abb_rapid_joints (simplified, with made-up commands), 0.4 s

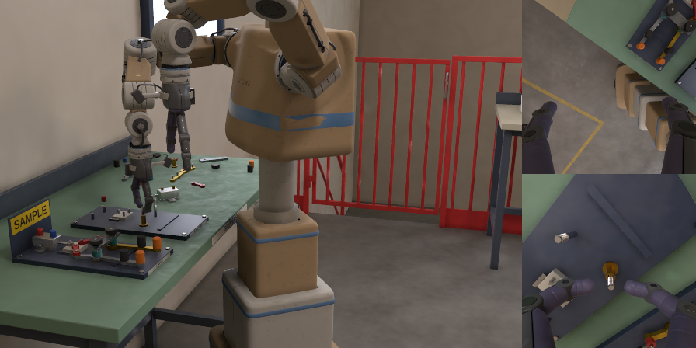R joints 91 -2 -113 85 -67 2 80, 359 -60 913, 1 0 -100, -14 99 0, 32, tips 0 -24 130, 0 25 130. L joints 142 42 -126 118 -74 33 -112, 338 316 1152, 0 0 -100, 0 -100 0, 126, tips 0 75 146, 0 -74 147. Torso joints 592. Base. Camera 609 1573 1472, -32 -91 -27, -94 34 0
T_ROB_R: MoveAbsJ [90.6,-2.4,-113.0,84.8,-67.1,1.7,79.8], v10, fine, tool0;
T_ROB_R: g_MoveTo 31.8;
T_ROB_R: Set_thumb [0.0,-23.9,129.5];
T_ROB_R: Set_index [0.0,24.5,130.1];
T_ROB_L: MoveAbsJ [142.1,41.9,-126.4,117.7,-74.5,32.8,-111.8], v10, fine, tool0;
T_ROB_L: g_MoveTo 126.1;
T_ROB_L: Set_thumb [0.0,74.6,146.0];
T_ROB_L: Set_index [0.0,-74.0,146.6];
Set_torso [592.1];
Set_base [0.0,0.0,0.0];

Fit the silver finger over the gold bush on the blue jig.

T_ROB_R: MoveAbsJ [96.2,11.8,-114.4,101.9,-65.9,0.5,76.8], v200, fine, tool0;
T_ROB_R: g_MoveTo 30.7;
T_ROB_R: Set_thumb [0.0,-24.6,129.4];
T_ROB_R: Set_index [0.0,23.4,130.2];
T_ROB_L: MoveAbsJ [142.6,41.6,-126.3,117.4,-74.9,33.5,-112.1], v10, fine, tool0;
Set_torso [588.1];
Set_base [0.0,0.1,0.0];
